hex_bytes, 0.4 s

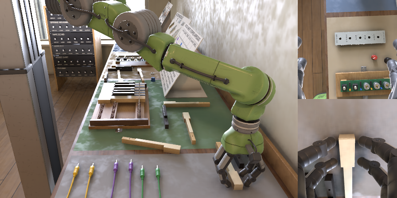R 222 468 530, 0 100 0, -100 0 -3, 31, tips 18 -23 146, 18 24 146, -18 23 147, -18 -24 146. L -177 224 1682, 2 85 53, 100 0 -4, 126, tips 18 74 147, 18 -74 147, -18 -74 147, -18 74 147. Base. Camera 486, 0 42 91, 100 0 0

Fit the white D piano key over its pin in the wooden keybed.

800800800800800800DAB80084A7FF8007B18008007BD7FE800842800800800800800800800000800800800800800800800800800800800800800800800
